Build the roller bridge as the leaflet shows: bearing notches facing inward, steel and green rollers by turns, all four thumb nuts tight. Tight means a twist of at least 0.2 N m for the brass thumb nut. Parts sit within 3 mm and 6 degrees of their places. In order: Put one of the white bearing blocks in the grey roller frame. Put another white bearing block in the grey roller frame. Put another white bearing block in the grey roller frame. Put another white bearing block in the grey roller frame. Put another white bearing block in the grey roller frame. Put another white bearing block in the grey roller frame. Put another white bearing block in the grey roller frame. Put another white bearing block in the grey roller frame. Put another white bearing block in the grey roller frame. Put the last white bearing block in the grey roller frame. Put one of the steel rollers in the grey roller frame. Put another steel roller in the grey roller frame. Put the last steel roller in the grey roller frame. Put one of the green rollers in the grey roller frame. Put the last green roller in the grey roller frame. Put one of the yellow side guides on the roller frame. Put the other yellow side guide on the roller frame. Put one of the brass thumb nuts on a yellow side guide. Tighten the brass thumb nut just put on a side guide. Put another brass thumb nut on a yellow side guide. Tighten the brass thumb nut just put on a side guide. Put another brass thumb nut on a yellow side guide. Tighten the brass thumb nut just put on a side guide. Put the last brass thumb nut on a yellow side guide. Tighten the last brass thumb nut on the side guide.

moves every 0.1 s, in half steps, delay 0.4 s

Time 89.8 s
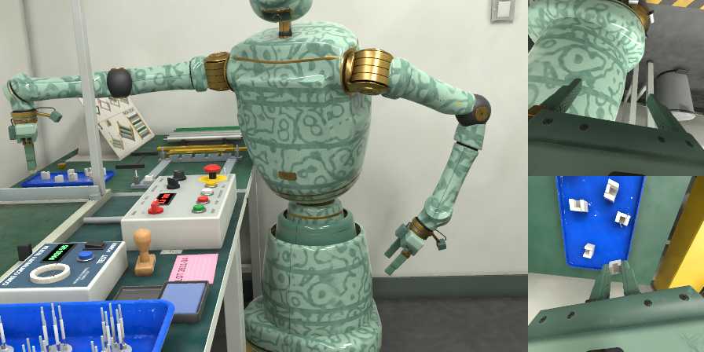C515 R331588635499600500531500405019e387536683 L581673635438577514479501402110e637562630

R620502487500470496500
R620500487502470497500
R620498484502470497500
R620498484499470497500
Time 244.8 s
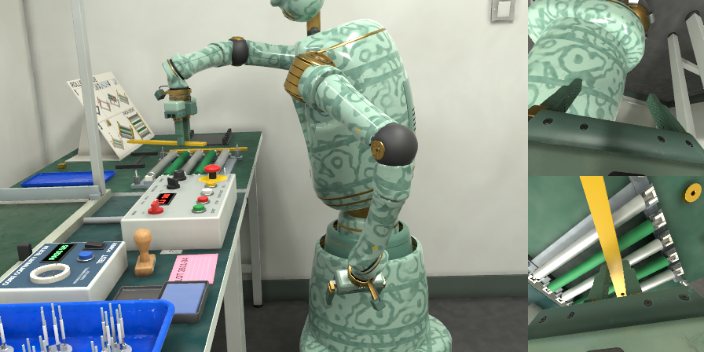C515 R436582663500600501540499592023e476519723 L547673584492577563401501486110e562562529

R500498500500502500500
hold
B497499509
B491497525
B486494540
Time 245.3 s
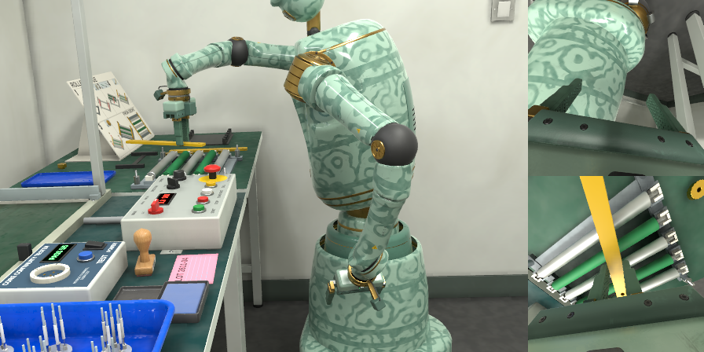C515 R435582662500600500540500591023e476519721 L547673584492577563401501486110e562562529

B482492552
B478492561
B477491565
B478491562
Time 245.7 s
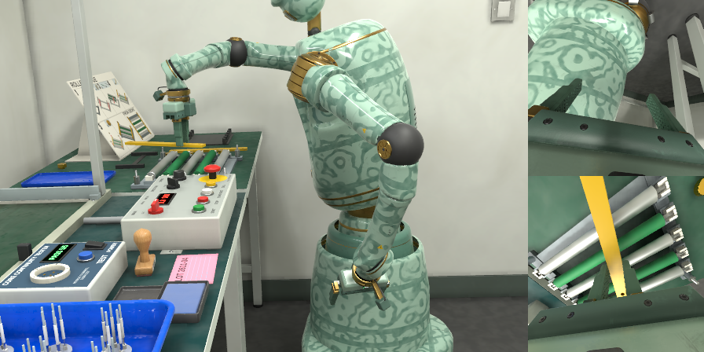C515 R436582658500600500538500592023e475519718 L551673583490577563402501483110e567562529

B481492554
B485494543
B490496528
hold
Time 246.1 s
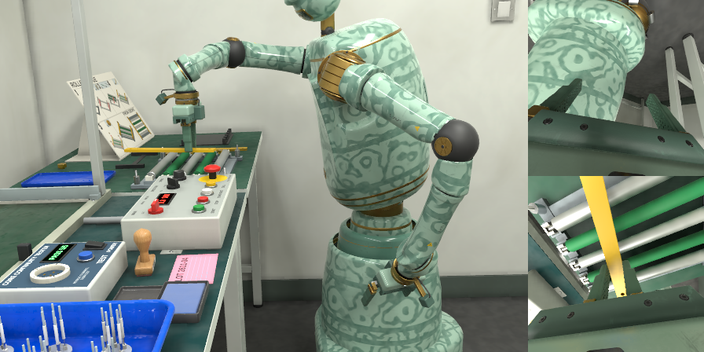C515 R446582635500600500521500598023e472519702 L571673583478577560406501465110e597562533

hold
hold
hold
hold
